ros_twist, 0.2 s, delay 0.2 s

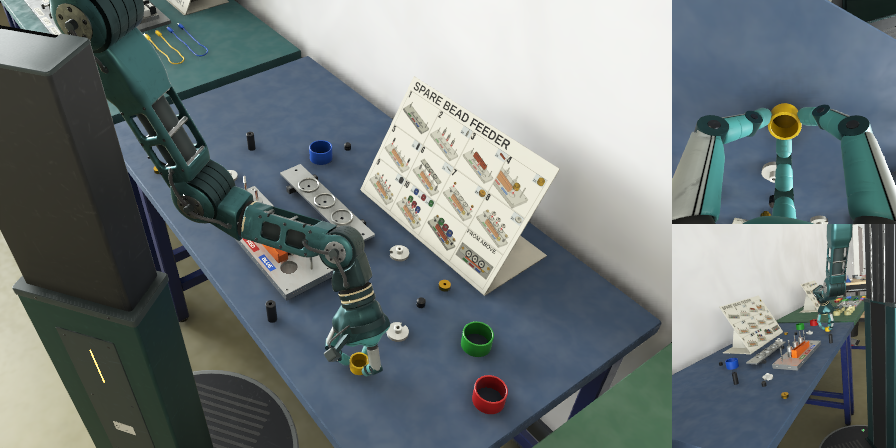R 6 -438 33, 0 0 -100, 70 71 0, 30, tips 0 -24 152, 22 13 152, -18 10 152. Base. Camera -706 -648 1078, 69 24 -69, 32 -95 -1

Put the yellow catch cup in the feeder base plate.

twist: {linear: {x: 0.143, y: 0.178, z: 0.079}, angular: {x: 0.00, y: 0.00, z: 0.00}}
gripper: {position: 0.015}
thumb: {thumb_x: 0.000, thumb_y: 0.000, thumb_z: 0.000}
index: {index_x: 0.000, index_y: 0.000, index_z: 0.000}
middle: {middle_x: 0.000, middle_y: 0.000, middle_z: 0.000}
cmd_vel: {linear: {x: 0.000, y: 0.000}, angular: {z: 0.00}}
